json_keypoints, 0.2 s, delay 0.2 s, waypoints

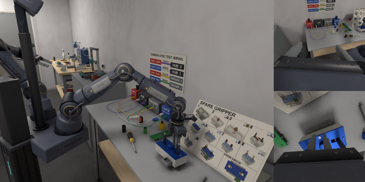R 319 -700 950, 0 0 -100, -67 -75 0, 22. L 250 340 1284, 69 -58 -43, -66 -75 -5, 110. Base. Camera -452 -1004 1497, 77 56 -30, 59 -81 0
{"right": {"points": [319.1, -699.8, 1069.7, 332.5, -684.5, 949.6, 304.7, -715.6, 949.8]}, "left": {"points": [167.1, 408.7, 1336.4, 207.5, 290.8, 1280.6, 293.0, 388.5, 1287.8]}, "base": [0.0, 0.0, 0.000]}

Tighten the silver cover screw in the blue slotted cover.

{"right": {"points": [318.2, -699.7, 1069.6, 329.3, -686.8, 949.6, 306.2, -712.8, 949.7]}, "left": {"points": [166.7, 408.9, 1336.2, 207.2, 291.0, 1280.6, 292.7, 388.7, 1287.7]}, "base": [0.0, 0.1, 0.000]}
